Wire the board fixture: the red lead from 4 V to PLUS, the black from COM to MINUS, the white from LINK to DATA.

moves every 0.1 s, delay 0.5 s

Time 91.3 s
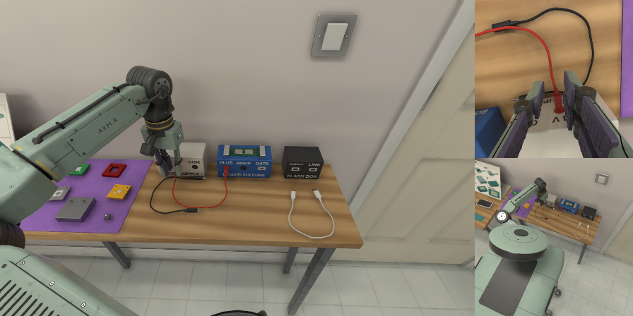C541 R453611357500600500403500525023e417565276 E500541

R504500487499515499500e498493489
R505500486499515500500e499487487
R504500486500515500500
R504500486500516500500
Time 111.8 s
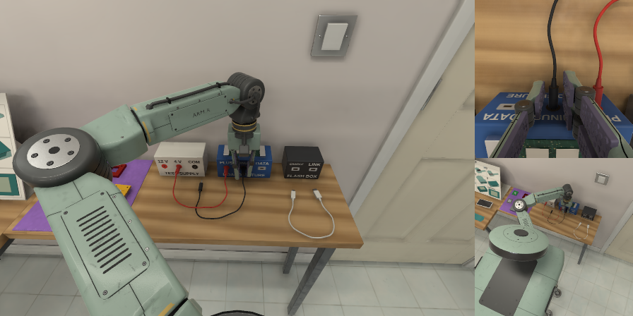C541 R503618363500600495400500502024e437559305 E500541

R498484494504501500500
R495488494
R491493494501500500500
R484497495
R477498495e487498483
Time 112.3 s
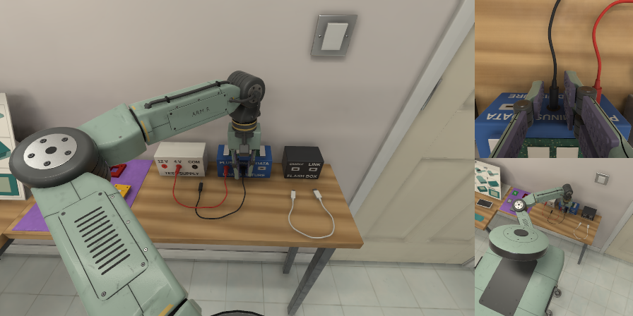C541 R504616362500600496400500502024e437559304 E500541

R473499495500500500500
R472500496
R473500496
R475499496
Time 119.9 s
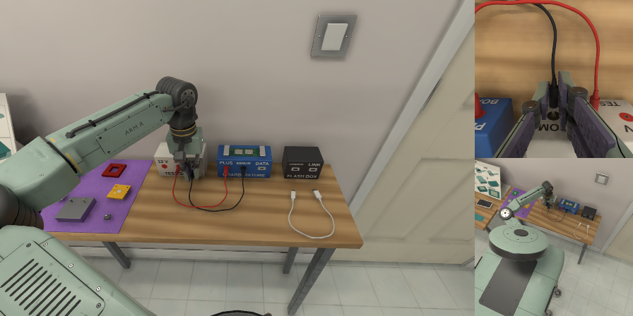C541 R466618361500600500400500501010e420564283 E500541

hold
hold
hold
R500500502
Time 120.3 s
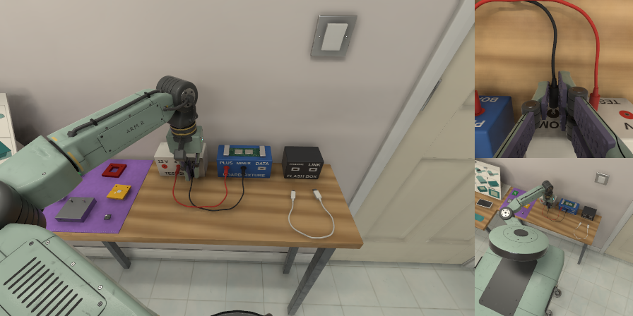C541 R466618361500600500400500501010e420564284 E500541

hold
hold
R501500502
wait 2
R500500502
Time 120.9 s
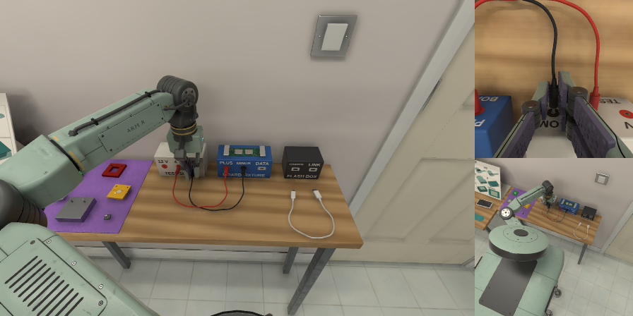C541 R466618362500600499400500501010e421564284 E500541

hold
hold
R501500502
hold
hold
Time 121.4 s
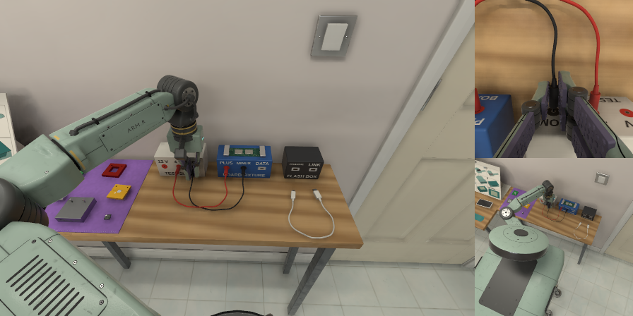C541 R466618362500600500400500501010e421564284 E500541

hold
R501500503
R501501503
R500501502501501500500
R501500502
R501499502
R501499503
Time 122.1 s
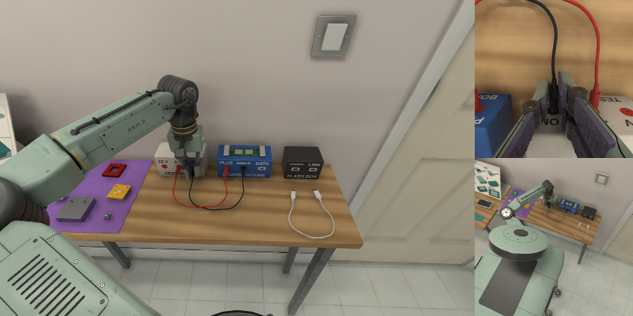C541 R466618363500600499400500501010e421564285 E500541

R501499503501500500500
R501499504501500501500
R500499504
hold
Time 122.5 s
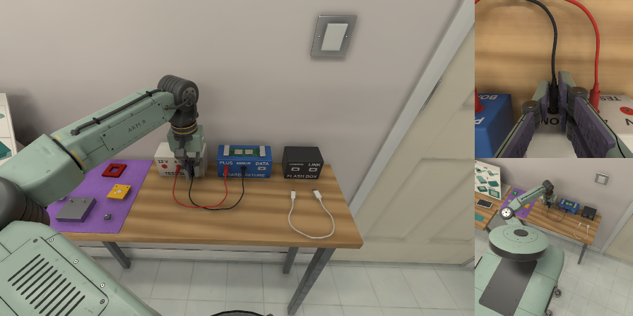C541 R466618363500600500400500502010e421564285 E500541

R500500504
R500500505
R500499505
R500499504
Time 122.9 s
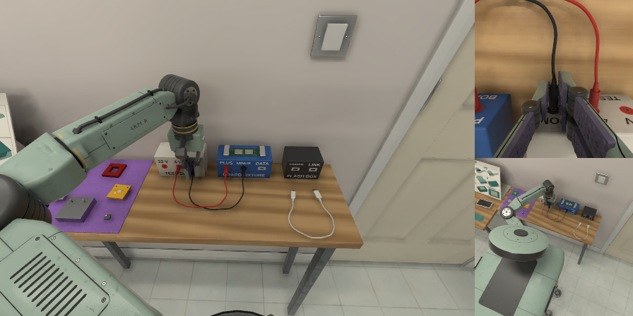C541 R466618363499600499400499502010e421564286 E500541

R500499503
hold
R501499503
R502499503
R502500503
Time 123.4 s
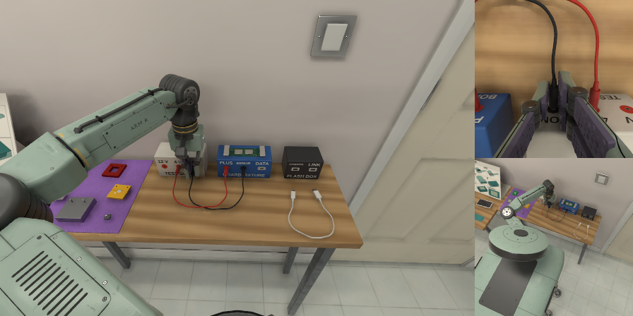C541 R466618363499600499400499502010e422564286 E500541

R501501503
hold
R501501502
R500502502
R500502503
R499502503
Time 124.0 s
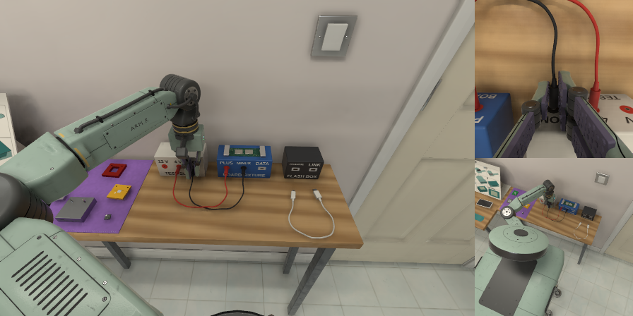C541 R466618363498600499400498501010e422564286 E500541

R499501503
hold
hold
hold
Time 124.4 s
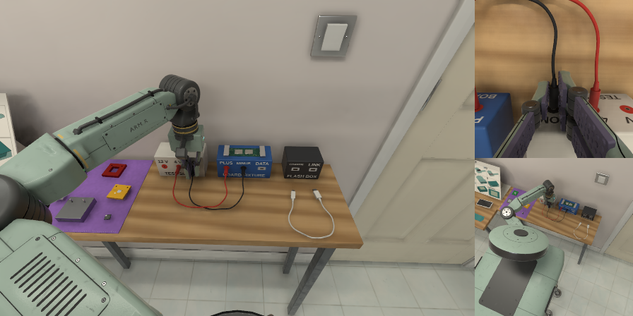C541 R466618363499600500400499502010e421564286 E500541

R500501502
R500500502
R500500503
R499500503
R499499503
hold
R500499502501500499500
hold
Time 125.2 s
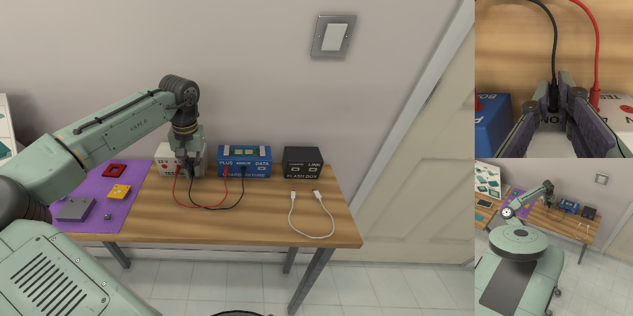C541 R466618363499600500400499502010e421564286 E500541

R500499503
hold
R499498503
R500497503
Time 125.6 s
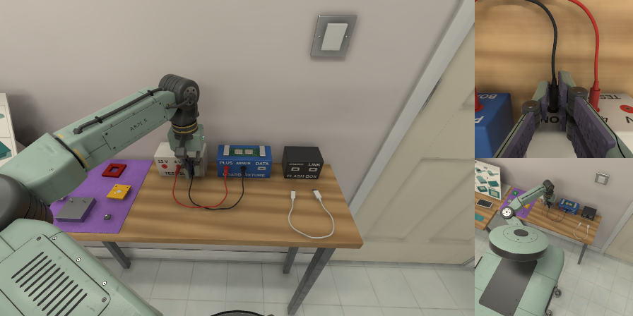C541 R465618363499600499400499502010e421564286 E500541

hold
R501496502
R502496503
hold
R503496502502500499500
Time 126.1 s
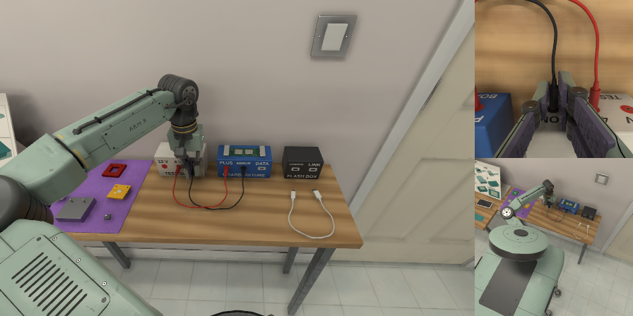C541 R465618363500600499400500503010e421564286 E500541

R502497503
R501498503502500500500
R501499503502500501500
hold
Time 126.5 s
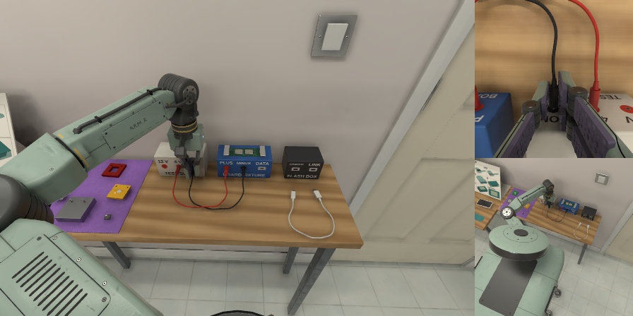C541 R466617363500600498400500502010e422564286 E500541

R500500503502501501500
R501499503
R502499502
R502499502501500500500
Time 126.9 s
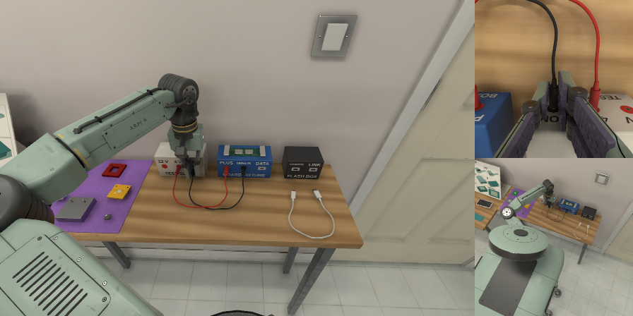C541 R466618363500600498400500501010e422564286 E500541

R501500503
R501500503501500501500
hold
R500500502
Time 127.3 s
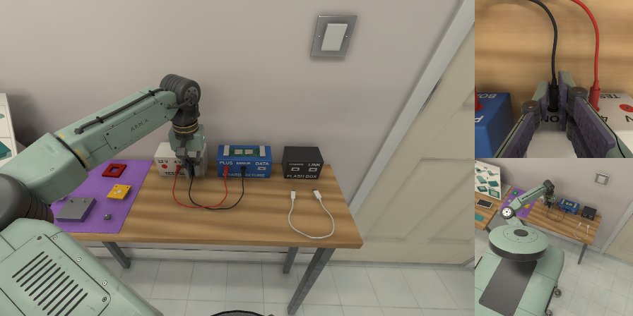C541 R466618364498600499400498502010e422564286 E500541

R500500502500501500500
R500500503
R500500503500500501500
R500500504
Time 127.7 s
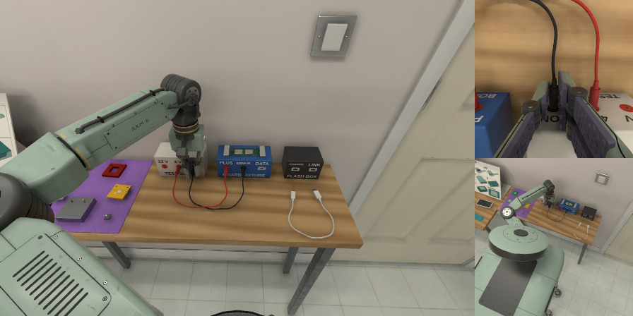C541 R466618364497600500400497501010e422564286 E500541

R500500504500499500500
R500500504
R500500505500500500500
R500500505500500500500
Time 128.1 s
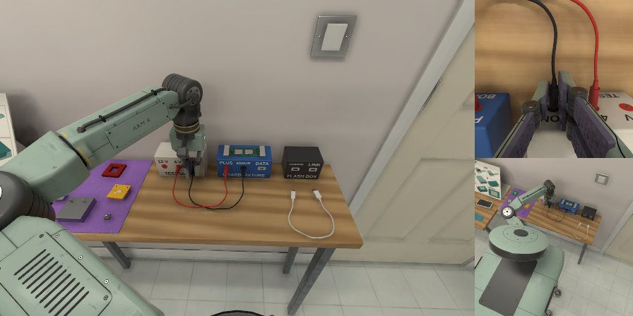C541 R466618364496600499400496502010e422563287 E500541

hold
R500500505500500500500
hold
R500501504
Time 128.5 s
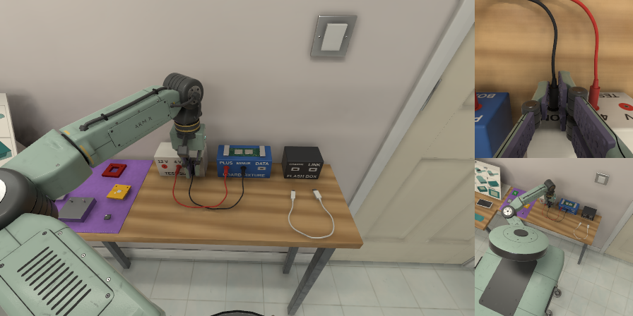C541 R466618364496600498400496501010e423563288 E500541

R500501504500500499500
R500501501500500500500
hold
hold
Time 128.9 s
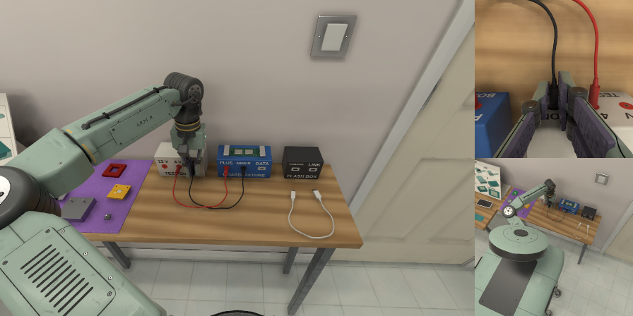C541 R466617364496600496400496502010e423563289 E500541

hold
hold
hold
hold
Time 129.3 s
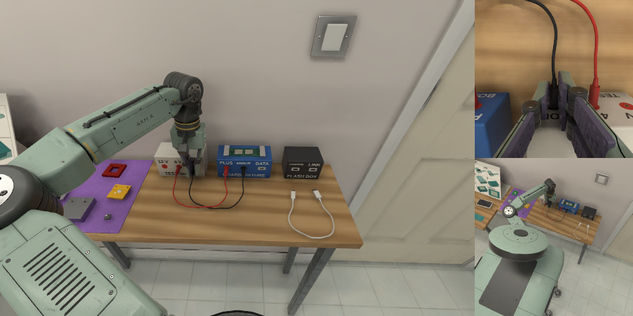C541 R466617364496600495400496502010e424563289 E500541

hold
R500501500
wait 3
R500500499
hold
hold
R500501498
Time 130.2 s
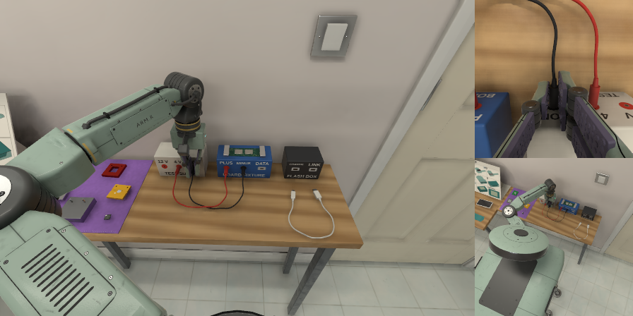C541 R466617364496600496400496502010e423563289 E500541

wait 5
R500500500500500500500
hold
hold
hold
R500500500500500500515
R500500500500500500513
hold
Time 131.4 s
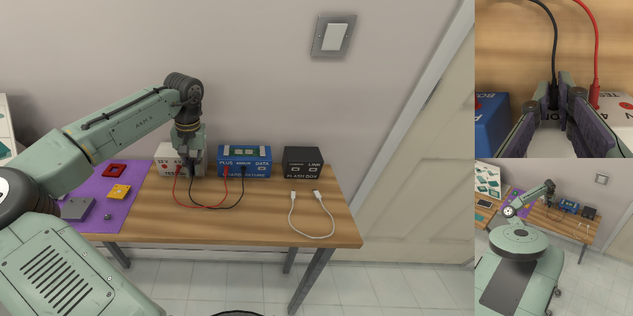C541 R466617364496600497400496502010e423563288 E500541

hold
hold
hold
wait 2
R500494496500500499500
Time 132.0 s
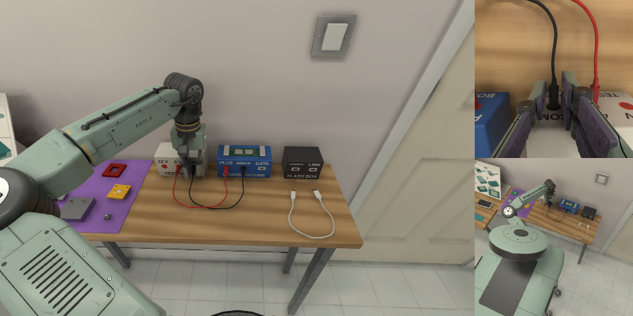C541 R466618364496600497400496502022e423563288 E500541

R499487493500501498500
R500483492502501497500
R503484491503501497506
R512488490502500498500
R521491490500499499500e502492500
R530494491
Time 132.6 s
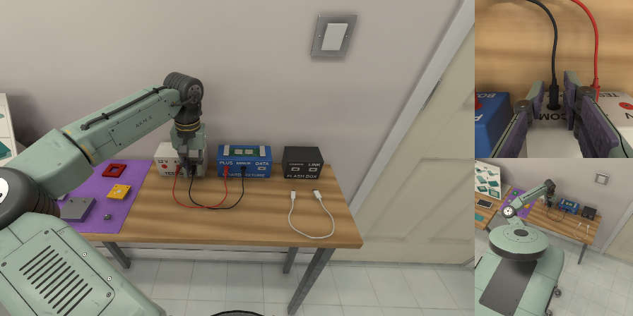C541 R466617364496600497400496502023e423563288 E500541

R535495492500498500500
R541495492e511492514
R544496491
R544497491499499499500
